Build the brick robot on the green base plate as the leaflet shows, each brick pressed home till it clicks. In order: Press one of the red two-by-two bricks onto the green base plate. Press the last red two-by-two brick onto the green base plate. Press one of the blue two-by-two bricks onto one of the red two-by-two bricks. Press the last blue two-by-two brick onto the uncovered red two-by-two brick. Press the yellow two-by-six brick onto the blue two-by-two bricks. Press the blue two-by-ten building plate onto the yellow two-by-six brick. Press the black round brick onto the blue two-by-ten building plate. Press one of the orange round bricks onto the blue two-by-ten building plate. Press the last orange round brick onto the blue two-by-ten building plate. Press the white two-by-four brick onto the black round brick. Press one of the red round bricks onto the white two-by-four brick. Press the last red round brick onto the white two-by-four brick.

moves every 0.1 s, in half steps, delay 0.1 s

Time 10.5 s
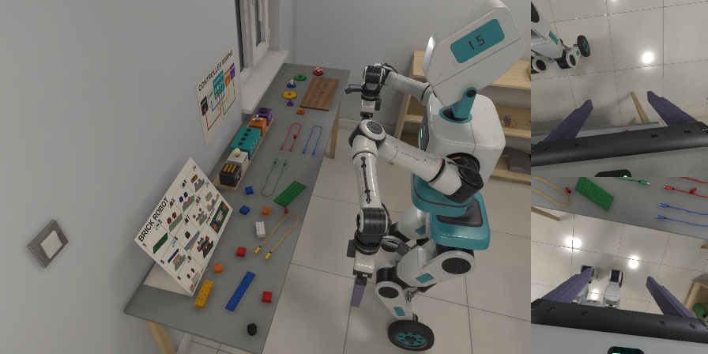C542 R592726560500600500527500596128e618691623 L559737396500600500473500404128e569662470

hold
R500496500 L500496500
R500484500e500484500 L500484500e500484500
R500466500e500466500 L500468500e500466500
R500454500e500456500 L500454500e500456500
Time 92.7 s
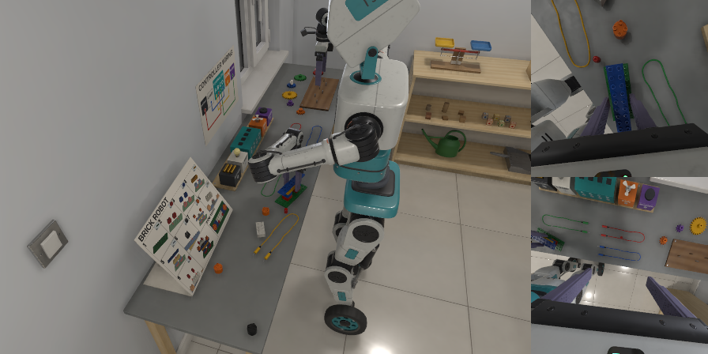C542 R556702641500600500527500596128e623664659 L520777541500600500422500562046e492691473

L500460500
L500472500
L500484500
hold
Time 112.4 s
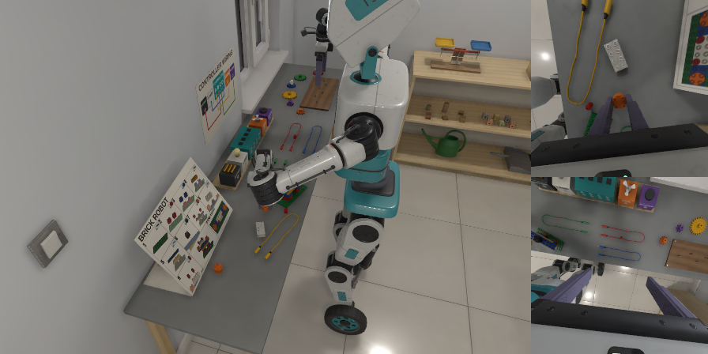C542 R556702641500600500527500596128e623664658 L491776514499600500402499518030e494682443

L518402514500520498500
L538432540498520498500
L561464564498520498500
L574486577500522500500
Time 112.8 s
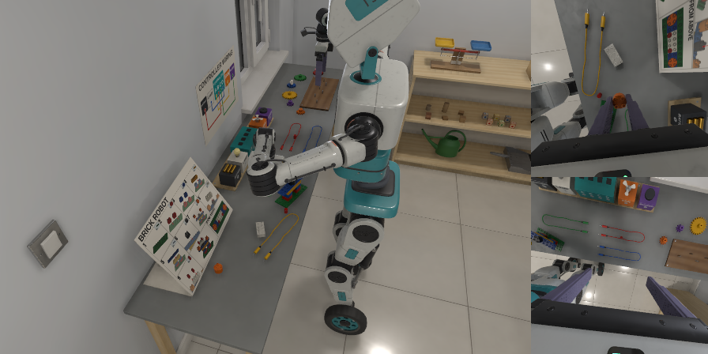C542 R556702640500600500527500596128e623664658 L497758520500600500405500532030e491676449

L577496580500522500500
L579500580500520500500e488508600
L577502580502520500500
L577504578502520500500
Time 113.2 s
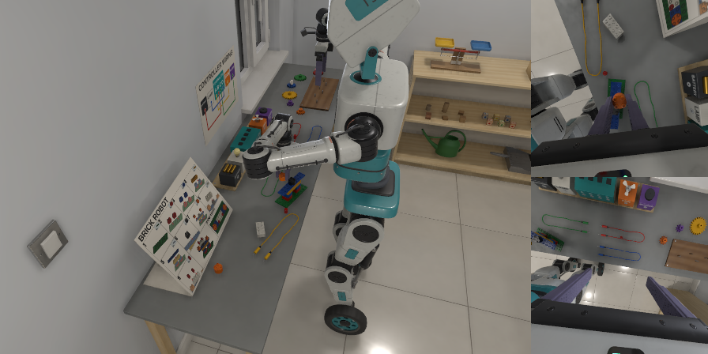C542 R556702641500600500527500596128e623664659 L514757538500600499412500547030e489678471

L574508575502520498500
L559532560502520500500
L540556540502516500500
L520554520502510500500
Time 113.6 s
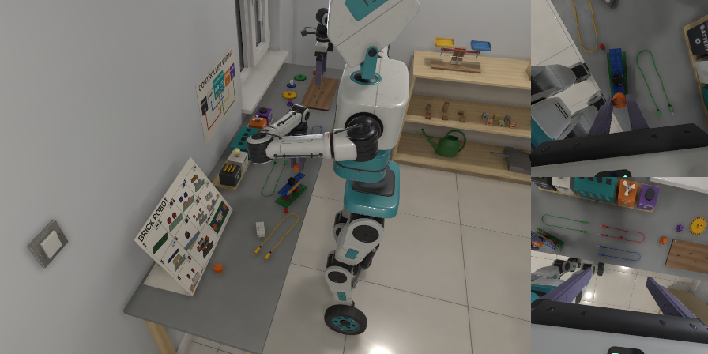C542 R556702641500600500527500596128e623664659 L528762552500600500420500560030e492684488

L505536506
L500518500
L500508498
L500502500
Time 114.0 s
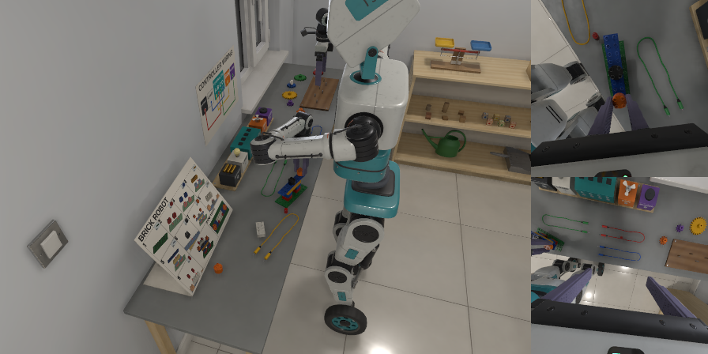C542 R556702641500600500527500596128e623664658 L530769553500600500421500562030e493687489

hold
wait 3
L498500502
L498502502
L498504502
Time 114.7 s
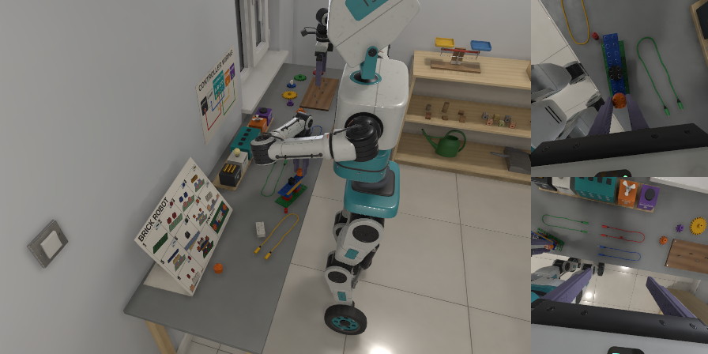C542 R556702641500600500527500596128e623664658 L529769554500600500421500562030e493687489

L500506500
hold
hold
hold
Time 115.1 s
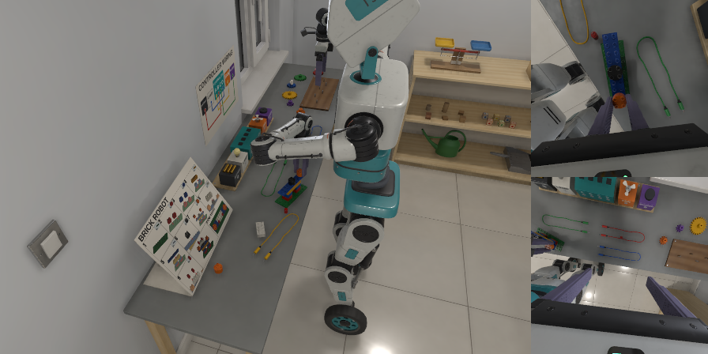C542 R556702641500600500527500596128e623664658 L529770554500600500421500562030e493688489

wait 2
L500502500
L500508500
L500514500
L500516500
L500516500
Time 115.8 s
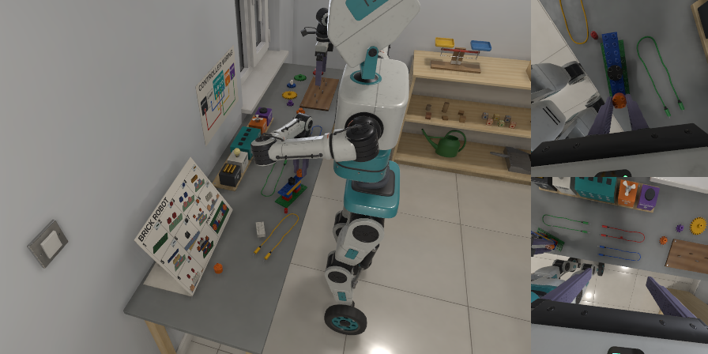C542 R556702640500600500527500596128e623664658 L529771554500600500421500562030e494688489

L500514500
L500516500
L500518500
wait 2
L500504500
L500508500500500498515
hold
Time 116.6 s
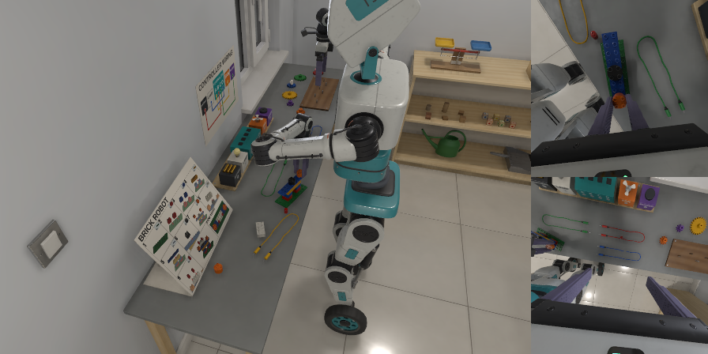C542 R556702641500600500527500596128e623664658 L529771554500600500421500562030e494688489

hold
hold
hold
hold
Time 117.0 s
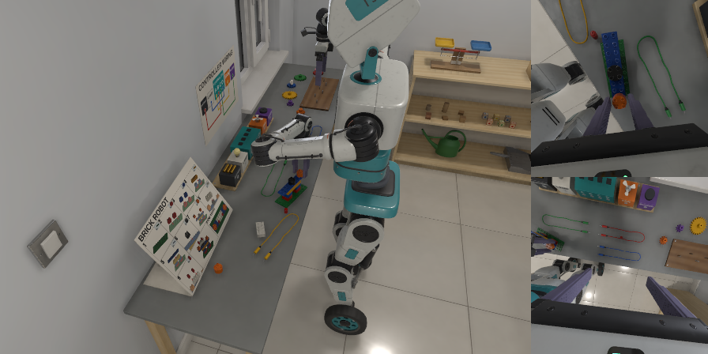C542 R556702641500600500527500596128e623664659 L529772554500600500421500562045e494689489

L500496500
L498478498
L493460491
L472462463
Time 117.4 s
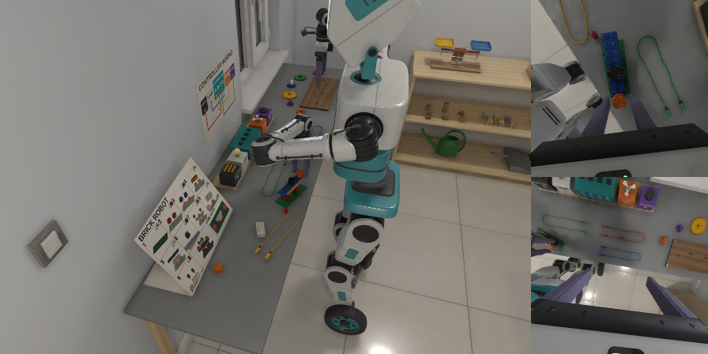C542 R556702641500600500527500596128e623664658 L529769553501600500421500562045e493686488

L449476433498498500506
L437488416
L434496410500498500500
L434502410
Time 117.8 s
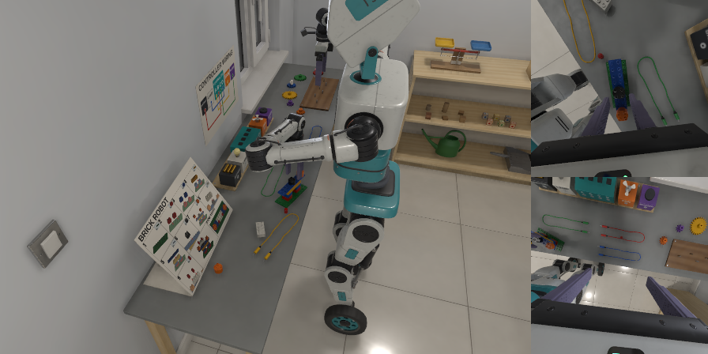C542 R556702641500600500527500596128e623664658 L518764539500600500421500561051e489682467

L435502412e508478399
L435502412498498500500e514476402
L435502412e521478409
L437502412498498500500e527480411
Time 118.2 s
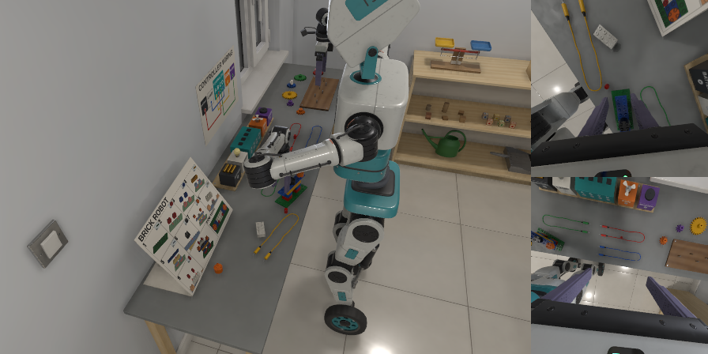C542 R556702641500600500527500596128e623664658 L503765520500600500420500560051e492677445

L437502412500498500500e533482414
L434502410500498500500e536484424
L432502411498498500500
L432502411498498500500
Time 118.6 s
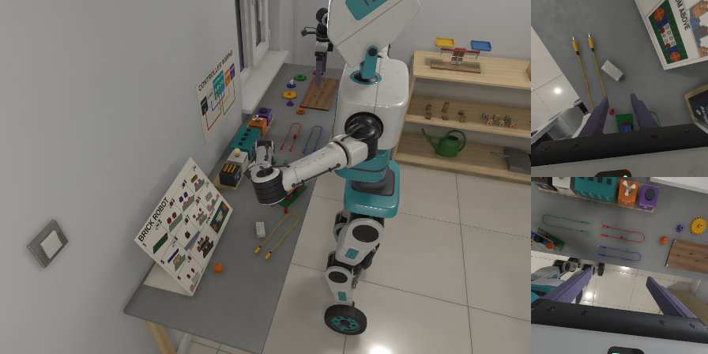C542 R556702640500600500527500596128e623664658 L489765500501600500419500559051e500673428

L433502413500496500500
L433500413
L435502412498498502500
L435502412
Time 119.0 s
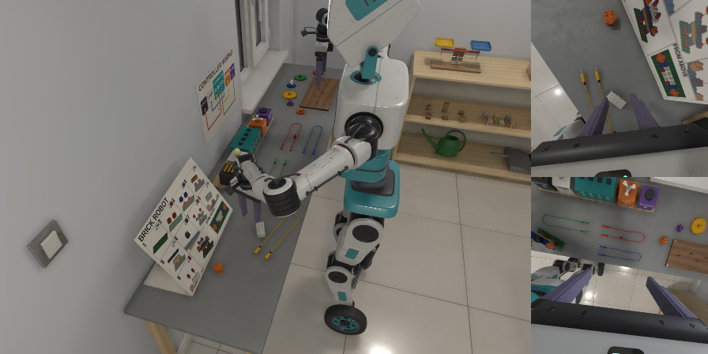C542 R556702641500600500527500596128e623664658 L474765481501600500418501557051e508672417

L434502410e520492478
L434500410500498500500e514492484
L433500413e509498491
L435506412500498500500e506502495
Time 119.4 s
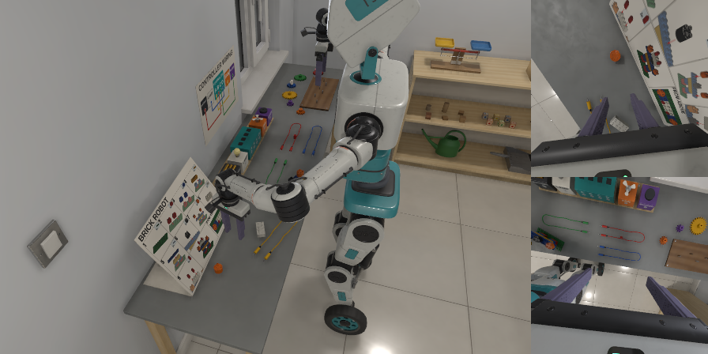C542 R556702641500600500527500596128e623664658 L460765462501600500417501556051e511671414

L439514416498498502500e498506502
L453540437498498502500e489514513
L470562461
L486558481
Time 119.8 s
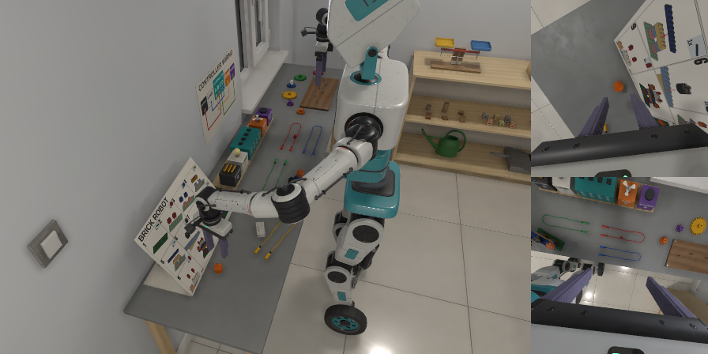C542 R556702641500600500527500596128e623664658 L448771446501600500417501555051e509674416

L498538496
L500518502
L500508502
L500502502500498500500
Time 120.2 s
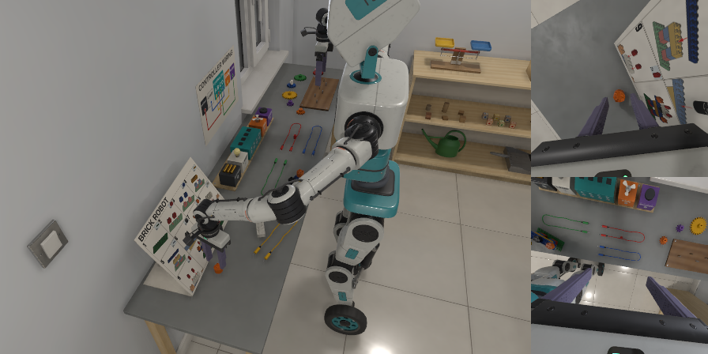C542 R556702641500600500527500596128e623664658 L447779445500600500417500555051e508677418

hold
hold
L502512500
L502526502
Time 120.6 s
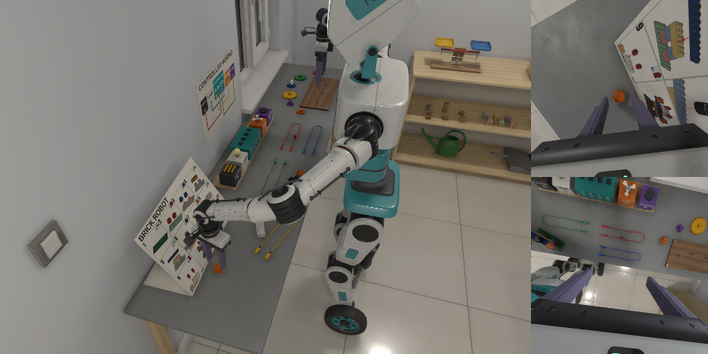C542 R556702641500600500527500596128e623664658 L447779445500600500416500555051e508677418

L502536502
L502540502500498500500
L502532500
L500520500
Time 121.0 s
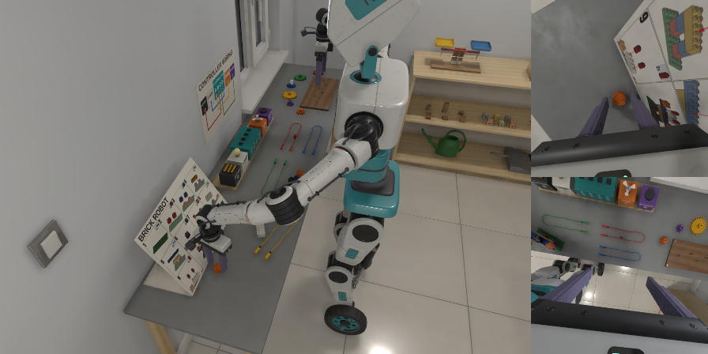C542 R556702641500600500527500596128e623664658 L448787445501600500416501554051e507681420

L500508500
hold
L500500500500500502460
L500500500500500502460
